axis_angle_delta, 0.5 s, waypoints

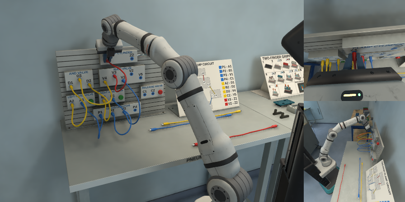R 635 -410 355, 38 -53 -75, -81 -58 0, 13. Base. Camera 149 679 606, 22 -90 -37, -97 -24 0

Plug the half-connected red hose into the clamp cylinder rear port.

position: 0.5 -0.6 0.1; rotation: -0.75 -0.66 -0.03 0.7; gripper: 0.0
